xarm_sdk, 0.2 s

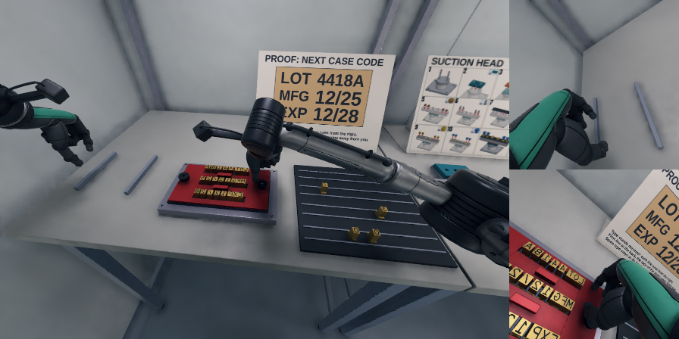R 529 -30 43, 0 1 -100, 99 -16 0, 11, tips 17 31 123, 15 70 125, 7 44 74, -10 40 66, -21 39 60. L 556 385 100, 0 0 -100, -99 -16 0, 26, tips 15 -18 124, 15 -75 125, 6 -43 74, -10 -40 66, -21 -39 59. Base. Camera 182 -4 373, 74 -4 -67, -5 -100 1
right.set_servo_cartesian([529.3, -29.8, 42.7, -179.9, -0.5, 81.0])
right.set_gripper_position(95)
right.move_thumb(16.5, 31.4, 122.6)
right.move_index(15.2, 70.5, 125.3)
right.move_middle(6.6, 43.9, 74.4)
right.move_ring(-9.7, 40.2, 66.3)
right.move_little(-21.3, 39.3, 59.9)
left.set_servo_cartesian([556.5, 384.9, 99.9, -180.0, 0.1, -80.9])
left.set_gripper_position(229)
left.move_thumb(15.2, -18.3, 123.8)
left.move_index(15.0, -75.2, 125.3)
left.move_middle(6.0, -43.0, 74.3)
left.move_ring(-9.7, -40.4, 65.7)
left.move_little(-21.0, -39.1, 59.4)
base.move(0.0, 0.0, 0.0)

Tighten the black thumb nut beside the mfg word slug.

right.set_servo_cartesian([524.5, -32.4, 51.3, -179.9, -0.4, 87.0])
right.set_gripper_position(228)
right.move_thumb(8.5, 15.4, 124.6)
right.move_index(15.1, 70.2, 125.3)
right.move_middle(6.5, 43.9, 74.5)
right.move_ring(-9.7, 40.2, 66.5)
right.move_little(-21.1, 39.3, 60.1)
left.set_servo_cartesian([555.3, 384.3, 101.0, -179.9, 0.2, -80.9])
left.set_gripper_position(227)
left.move_index(14.6, -74.4, 125.3)
left.move_middle(6.0, -43.1, 74.5)
left.move_ring(-9.7, -40.4, 65.1)
left.move_little(-20.7, -39.2, 59.5)
base.move(-0.2, 0.0, 0.0)
